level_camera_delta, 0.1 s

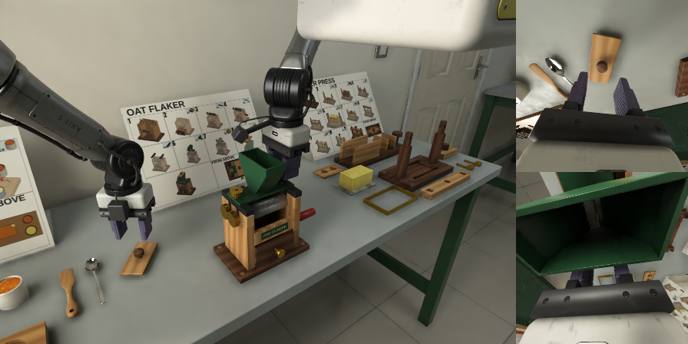R 54 303 610, 0 100 0, -56 0 83, 32. L -269 413 543, 0 100 0, 100 0 -3, 44. Base. Camera 1349, 0 45 89, 100 1 0

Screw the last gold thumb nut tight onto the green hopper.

R499504499500500500500 L500500500 B500500500
